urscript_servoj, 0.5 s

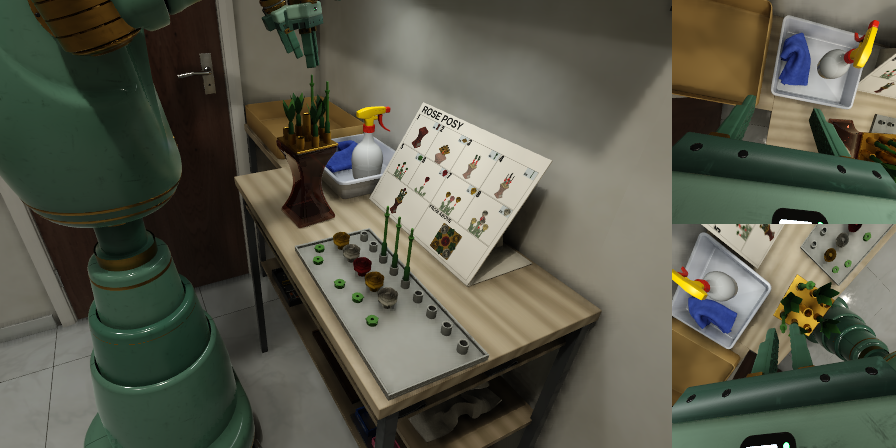R joints 110 2 -105 74 136 -105 148, 487 4 1185, 9 -14 -99, -71 -70 3, 16. L joints 84 48 -75 94 101 -98 68, 565 262 1162, 38 -5 -93, -12 -99 0, 70. Torso joints 458. Base. Camera -7 -906 1393, 45 72 -53, 85 -52 1
servoj([1.9134, 0.0348, -1.8306, 1.2945, 2.3751, -1.8373, 2.5769]) # right
rq_move(217) # right
servoj([1.4627, 0.8298, -1.3022, 1.6434, 1.7589, -1.7129, 1.1947]) # left
rq_move(92) # left
set_torso([0.458])
set_base([0.000, 0.000, 0.0000])

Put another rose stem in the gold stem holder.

servoj([1.8892, 0.3986, -1.8127, 1.6042, 2.2440, -1.8202, 2.4442]) # right
rq_move(207) # right
servoj([1.4635, 0.8299, -1.3019, 1.6432, 1.7598, -1.7139, 1.1948]) # left
set_base([0.000, 0.000, -0.0002])
